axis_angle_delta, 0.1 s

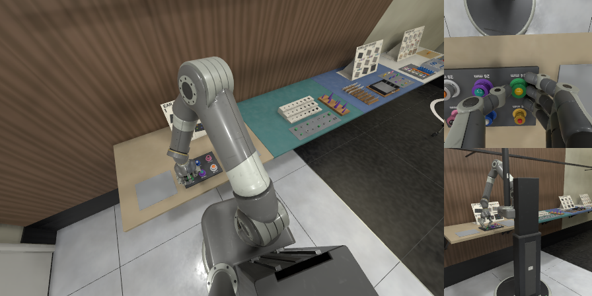R 418 221 44, 0 0 -100, -11 99 0, 26, tips 0 -24 175, 30 21 177, 0 25 179, -30 21 176. Base. Camera 9 137 871, 55 -16 -82, -28 -96 0

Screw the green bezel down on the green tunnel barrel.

position: -0.1 0.0 0.0; rotation: 0.00 0.00 -1.00 28.0; gripper: 1.1; thumb: 0.0 1.0 -0.3; index: 0.0 -0.3 -0.1; middle: 0.0 -1.0 -0.3; ring: 0.0 -0.3 0.0
